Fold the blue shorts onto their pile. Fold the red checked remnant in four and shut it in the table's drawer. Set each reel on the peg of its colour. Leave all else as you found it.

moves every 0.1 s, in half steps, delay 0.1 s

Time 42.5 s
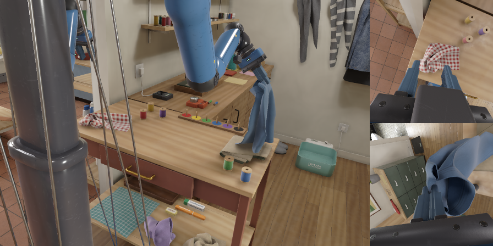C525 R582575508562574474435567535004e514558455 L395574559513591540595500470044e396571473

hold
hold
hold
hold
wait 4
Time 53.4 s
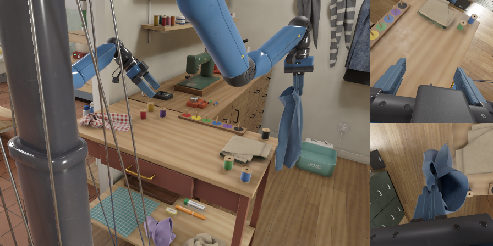C525 R607578492519598490413521545004e539549449 L474594520571570493490501401094e396572455

R490504505
R479510512
R470516519
R465518521
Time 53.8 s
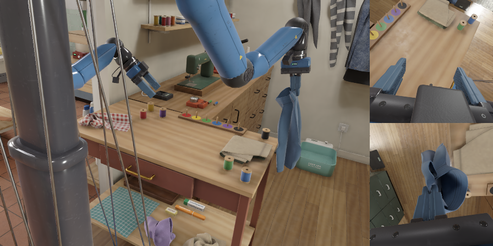C525 R604580493519598490413521545004e538550449 L474594520571570493490501401094e396572455

R462520523
R464518523
R462518523
R463520521
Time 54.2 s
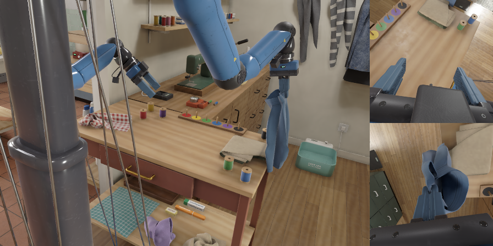C525 R595585499519598490413522545004e532553450 L474594520571570493490501401094e396572455

R462520523
R460518524
R457518525
R460518524
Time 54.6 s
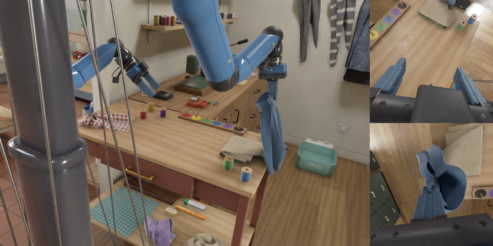C525 R588589504519598490413522545004e528555451 L474594520571570493490501401094e396572455

R465516521
R468514518502500501500
R476510515
R481508510
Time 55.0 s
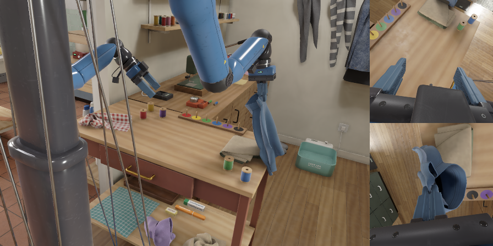C525 R580593508519598490413521545004e524556451 L474595520571570493490501401094e396572455

hold
hold
R500498500
hold
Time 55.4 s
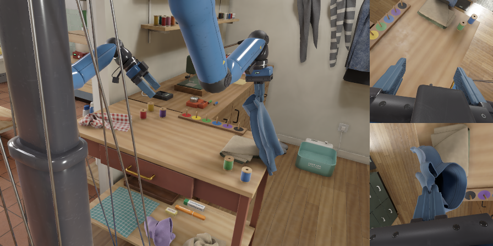C525 R578593509519598491413521545004e523556452 L474594520571570493490501401094e396572455

hold
hold
R497498501
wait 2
R500498500
